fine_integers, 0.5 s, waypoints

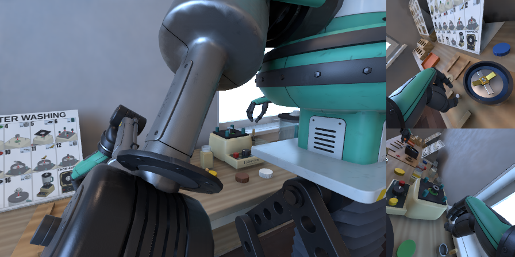R 539 -271 150, 12 24 -96, 42 87 26, 10, tips 15 35 124, 21 59 125, 4 60 125, -12 60 122, -27 62 109. L 281 443 67, 0 0 -100, -32 -95 0, 14, tips 15 -26 125, 15 -68 126, 7 -42 73, -10 -41 63, -22 -40 58. Base. Camera -214 372 343, 90 -36 -24, -38 -92 -3
53925,-27064,15018,6876,29756,3993,959,1525,3469,12445,2083,5900,12528,375,5956,12530,-1234,5984,12204,-2721,6155,10922,28124,44267,6737,30994,-5045,53,1413,1502,-2607,12458,1514,-6806,12582,668,-4234,7276,-978,-4119,6299,-2160,-3963,5793,0,0,0

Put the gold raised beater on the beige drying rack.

53939,-27059,15011,6879,29761,3991,977,1512,3473,12446,2080,5914,12505,376,5944,12499,-1235,5979,12206,-2728,6149,10923,32686,41857,9064,30823,-6118,37,1416,1520,-2615,12460,1510,-6762,12581,663,-4261,7336,-978,-4011,6625,-2066,-3864,5961,-2,-1,-3
